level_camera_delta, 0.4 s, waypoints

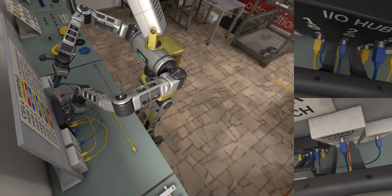R -460 657 567, -46 84 -28, -52 0 85, 25. L -379 800 434, -46 84 -28, -53 0 85, 25. Base. Camera 1743, 7 80 60, 100 -8 0

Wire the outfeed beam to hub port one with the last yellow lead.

R580414546500517499500 L596397519500482499500 B500500500
